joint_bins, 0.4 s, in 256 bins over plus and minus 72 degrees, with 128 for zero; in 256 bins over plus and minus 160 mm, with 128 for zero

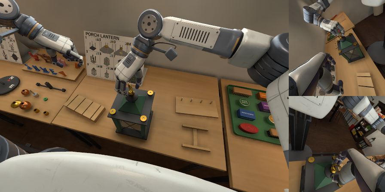R joints 92 4 -89 85 125 -74 -66, 393 135 1074, 0 0 -100, -79 62 0, 35, tips 15 21 124, 24 72 125, 7 72 125, -10 41 66, -22 39 59. L joints 79 87 -70 103 124 -80 -61, 426 394 1103, 0 0 -100, -25 97 0, 37, tips 15 -11 113, 15 -82 113, 6 -43 74, -10 -40 66, -22 -39 60. Torso joints 749. Base. Head 14 55. Camera 120 17 1449, 56 14 -82, 24 -97 0

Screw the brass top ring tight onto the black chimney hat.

149 139 106 159 101 179 215 51 127 132 128 128 122 128 128 123 128 128 128 128 128 128 128 127 128 127 128 128 129 127 97 128 128 128 128 128 128 128 128 128 128 128 128 128 128 128 131 128 128 128 128 128
